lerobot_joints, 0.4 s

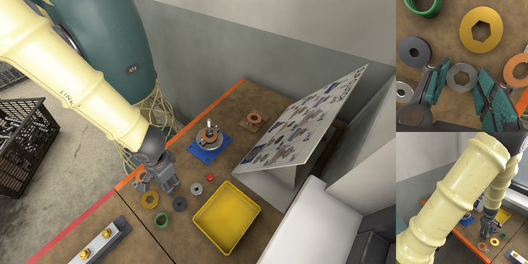R joints 142 10 10 124 -37 -24 -55, 605 -190 19, 0 0 -100, -100 -3 0, 49. Torso joints 608. Base. Camera 874 -261 588, -47 40 -79, 71 70 -7
{"j1.pos": 141.9, "j2.pos": 9.8, "j3.pos": 10.2, "j4.pos": 123.7, "j5.pos": -36.9, "j6.pos": -23.7, "j7.pos": -55.1, "grip.pos": 44, "t1.pos": 608.2, "forward.pos": 0.0, "left.pos": 0.0, "turn_left.pos": 0.0}

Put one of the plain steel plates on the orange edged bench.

{"j1.pos": 141.9, "j2.pos": 9.8, "j3.pos": 10.2, "j4.pos": 123.7, "j5.pos": -36.9, "j6.pos": -23.7, "j7.pos": -55.1, "grip.pos": 56, "t1.pos": 608.2, "forward.pos": 0.0, "left.pos": 0.0, "turn_left.pos": 0.0}
